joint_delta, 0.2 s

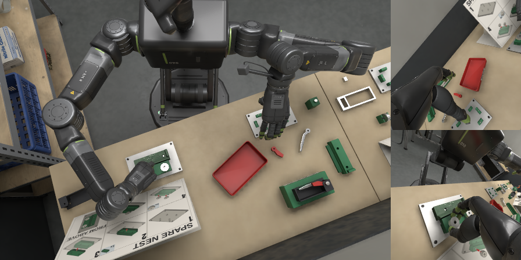R joints 107 27 -95 65 133 -103 -105, 511 -138 57, 0 1 -100, -84 54 0, 20, tips 15 28 124, 25 63 125, 6 65 125, -10 43 56, -22 41 51. L joints 129 72 -70 137 98 -101 67, 340 254 203, 0 0 -100, -100 -2 0, 96, tips 15 12 123, 21 -106 124, 4 -106 125, -13 -107 122, -28 -104 102. Torso joints 182. Base. Camera 574 45 1009, -23 0 -97, -1 100 0

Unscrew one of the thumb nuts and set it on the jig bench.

R505471495474489453437485t499515495i498492497m500492497r500500500l500500500 L501500501500501500500500 B500500500
